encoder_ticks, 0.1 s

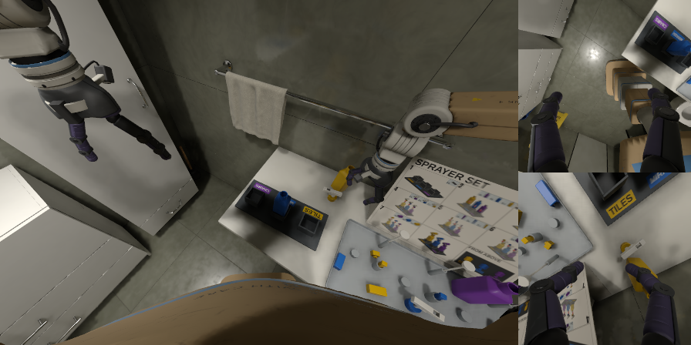R joints 100 46 -120 100 -67 3 123, 385 -350 177, 0 0 -100, 94 34 0, 63, tips 0 -40 146, 0 40 146. L joints 146 31 -124 113 -71 42 -105, 343 256 426, 0 0 -100, 0 -100 0, 126, tips 0 75 146, 0 -74 147. Torso joints 621. Base. Camera 93 -3 683, 61 -2 -80, -3 -100 0
3191,2571,688,3187,1286,2081,3446,63,0,-40,146,0,40,146,3712,2396,639,3333,1241,2527,854,126,0,75,146,0,-74,147,621,0,0,2048

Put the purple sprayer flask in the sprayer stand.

3191,2572,688,3189,1286,2080,3447,63,0,-40,146,0,40,146,3713,2397,639,3335,1240,2527,855,126,0,75,146,0,-74,147,621,-10,5,1994
